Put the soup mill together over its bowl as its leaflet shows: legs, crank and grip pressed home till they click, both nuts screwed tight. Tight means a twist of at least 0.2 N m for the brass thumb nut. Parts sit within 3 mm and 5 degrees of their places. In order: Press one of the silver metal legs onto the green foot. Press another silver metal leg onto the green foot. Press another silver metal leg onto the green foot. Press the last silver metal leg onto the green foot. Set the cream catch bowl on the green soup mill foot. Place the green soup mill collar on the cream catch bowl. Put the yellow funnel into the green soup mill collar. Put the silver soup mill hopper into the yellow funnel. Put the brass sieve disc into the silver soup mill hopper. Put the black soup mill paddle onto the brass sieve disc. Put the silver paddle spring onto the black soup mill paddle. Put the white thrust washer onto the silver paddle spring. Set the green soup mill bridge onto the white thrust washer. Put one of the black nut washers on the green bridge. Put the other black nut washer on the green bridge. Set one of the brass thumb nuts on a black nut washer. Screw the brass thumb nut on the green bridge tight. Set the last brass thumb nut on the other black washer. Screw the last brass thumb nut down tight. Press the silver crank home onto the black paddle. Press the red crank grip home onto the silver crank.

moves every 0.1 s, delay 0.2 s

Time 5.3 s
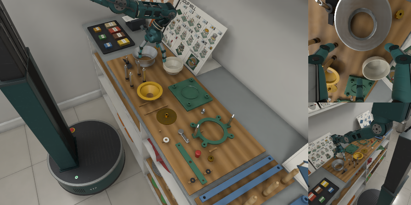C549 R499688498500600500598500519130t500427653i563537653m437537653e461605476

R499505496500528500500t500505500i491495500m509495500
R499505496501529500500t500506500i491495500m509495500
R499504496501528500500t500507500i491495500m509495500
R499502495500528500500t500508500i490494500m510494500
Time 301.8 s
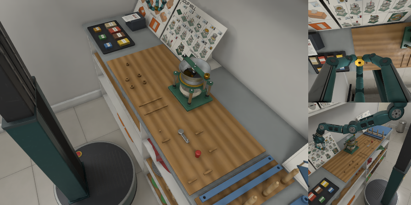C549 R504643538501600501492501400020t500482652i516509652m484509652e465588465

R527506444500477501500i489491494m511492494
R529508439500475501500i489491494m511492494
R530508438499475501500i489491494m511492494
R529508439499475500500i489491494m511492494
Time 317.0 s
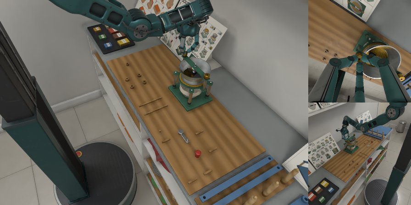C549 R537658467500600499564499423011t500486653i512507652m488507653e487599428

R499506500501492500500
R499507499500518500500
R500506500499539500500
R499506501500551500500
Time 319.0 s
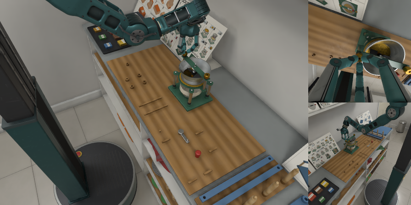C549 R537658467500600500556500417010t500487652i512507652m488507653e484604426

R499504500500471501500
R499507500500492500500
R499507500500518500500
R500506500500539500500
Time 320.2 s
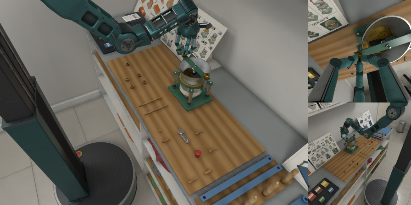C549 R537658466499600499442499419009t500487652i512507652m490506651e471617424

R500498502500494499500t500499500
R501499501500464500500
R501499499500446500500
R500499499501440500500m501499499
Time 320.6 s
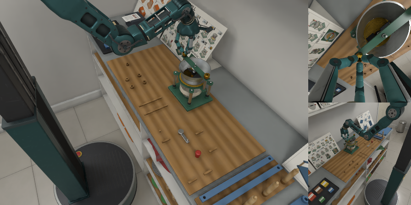C549 R537658467499600499443499418012t500486652i512507652m487508654e470617424

R500499500501438500500m502499498
R501499501501438500500
R501499501501441500500
R501500501501446501500
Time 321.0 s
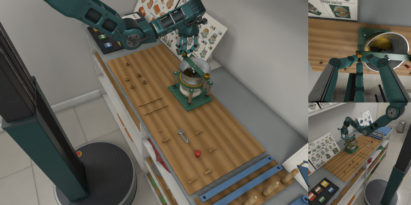C549 R537658467500600499538499408011t500486652i512507652m488507652e481608425

R501500501500453501500
R499503500500471500500
R499507500500492500500
R499506500500517500500
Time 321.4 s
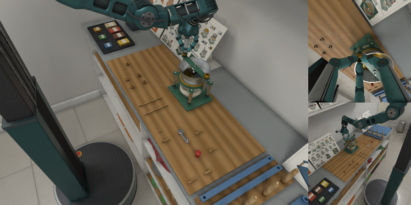C549 R537658467500600500581500441010t500486652i512507652m489506651e491592430

R499506500500537500500
R499506500500549501500t500501500m499501502
R499506501500557501500m498501502
R499506501500561500500
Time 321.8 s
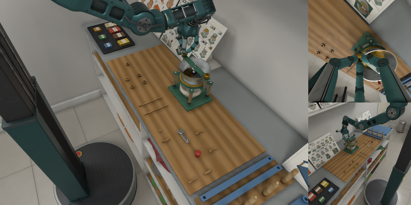C549 R537658466500600499548499413010t500486652i512507652m490506651e485603426

R499506501500563500500m497502502
R499506501501563500500m497502503
R499506501501563499500
R500504502501551499500m496502503
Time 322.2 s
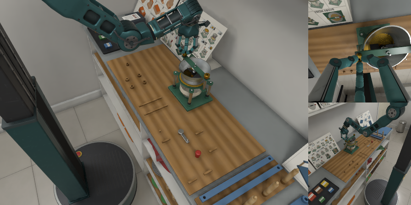C549 R537658466499600500453499412009t500487652i512507652m490506651e473615424

R500500502500528499500
R500498502m495503503
R501498501500502499500
R500499501
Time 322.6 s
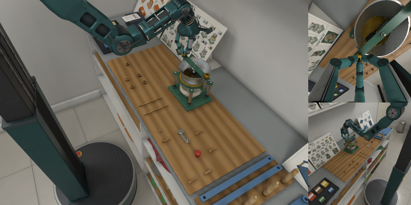C549 R537658467500600500425499434011t500487652i512507652m488507653e468618425

hold
R499500500
R500500500500489500500m502499499
R500500500500466500500m502499498
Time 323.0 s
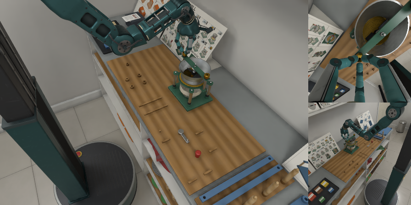C549 R537658467500600500425500434012t500487652i512507652m486508654e468618425

R501500500500447501500m502499498
R502500499500439501500m501499499
R501500499501438500500
R501499500501438500500
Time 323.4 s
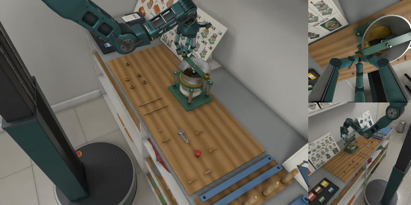C549 R537658467500600499481499402010t500487652i512507652m488507652e475614424

R500499501501441501500
R500499501501446501500
R500500501500452501500
R500503500500469500500
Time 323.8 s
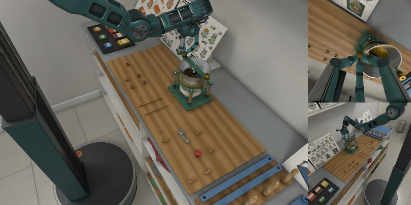C549 R537658467500600500562500421010t500487652i512507652m488507652e487600427

R500506500
R499507499500513500500
R500506500500534500500
R500506501500547501500
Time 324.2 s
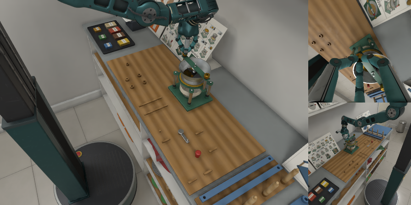C549 R537658466501600500572499430009t500487652i512507653m490506651e490593430

R500506501500555501500m498501502
R499506501500560500500t500499500
R499506501500563499500
R499506501501563499500m497502503
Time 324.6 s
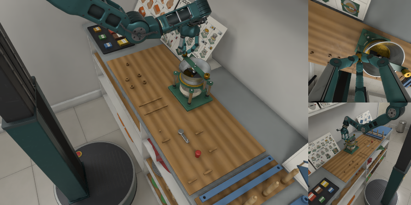C549 R537658466499600499501499400009t500487652i512507652m490506651e480609424

R499506502501563499500
R500504502501556499500
R501501502501533499500m496503503
R501498502500505499500m495503503
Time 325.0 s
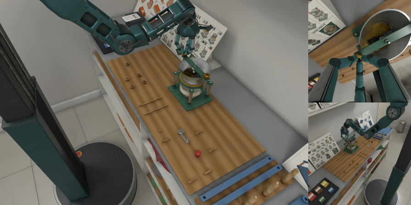C549 R537658466499600500432499426009t500486652i512507652m490505651e469618424

R501498502500473500500m495503503
R500499500500450500500
R500499499501440500500m499500500
R501499500501438500500m502499498
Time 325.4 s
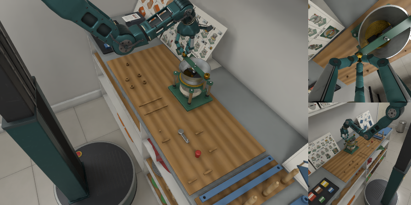C549 R537658467500600499466499406013t500486652i512507652m486508655e472616424

R501499500501438500500m503498498
R501500501501440500500
R501500501501445501500
R501499501500451501500
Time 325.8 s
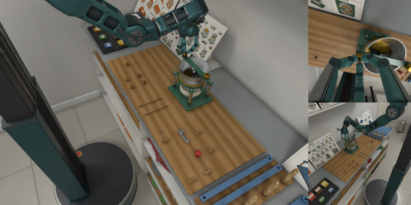C549 R537658467500600500551499414011t500486652i512507652m488507653e483605426

R500501501500465500500
R499506500500484500500
R499507499500508500500
R500507500500530500500
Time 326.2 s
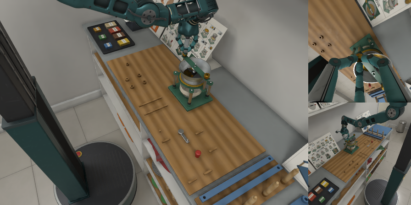C549 R537658467500600500581500441011t500486652i512507653m489506652e491591430

R500506501500545500500m499501501
R499506501500554500500
R499506501501560500500m497502502
R499506501501563500500t500501500
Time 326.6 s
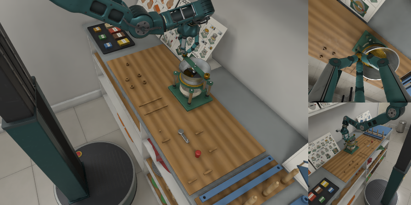C549 R537658466500600499527499404009t500486652i512507652m490506651e483605426

R499506501501563500500
R499506502501563500500m496502503
R499505502501559500500
R500501502500538499500
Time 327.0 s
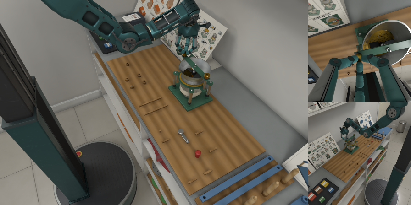C549 R537658466499600500442499419009t500487652i512507652m490506651e471616424

R500498502500511499500m495503503
R500498502500479499500
R500499500500453500500
R501499499501441500500m501500499
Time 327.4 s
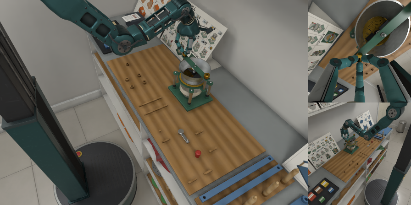C549 R537658467499600499435499424012t500487652i512507652m486508654e469618424

R501499499501439500500m502499498
R501499500501438500500m502499499
R501499501501439500500
R501500502501444501500m501499500
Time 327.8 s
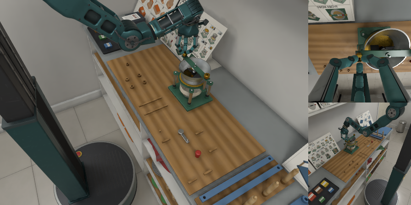C549 R537658466500600499528499404011t500487652i512507652m487507653e480609424

R501500501500450501500t500499500
R500501500500461500500
R499505500500479500500
R500507500500503500500
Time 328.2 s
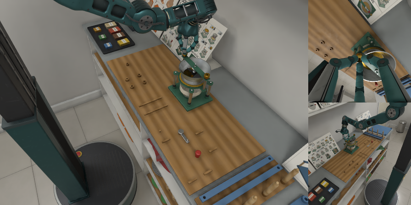C549 R537658467500600500580500440011t500486652i512507652m488507652e491593430

R500507500500527500500
R500507500500542500500
R499507501500552501500
R499507501500559501500
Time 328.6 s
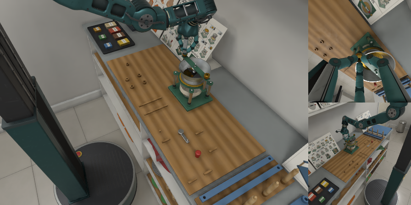C549 R537658466501600499558499419010t500486652i511506652m489506652e487600427

R499506501501562500500i501501501
R499506501501563499500
R499506502500563499500i502501502
R500506502500562500500
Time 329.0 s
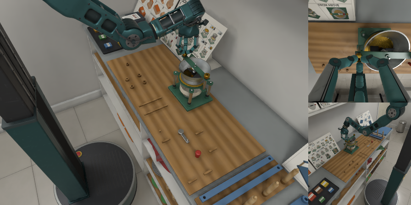C549 R537658466500600499465499406009t500486652i510506652m489506652e474614424

R500503502501543499500m499501502
R500499502501517499500i503502502
R500499501501485500500
R500499500500457500500
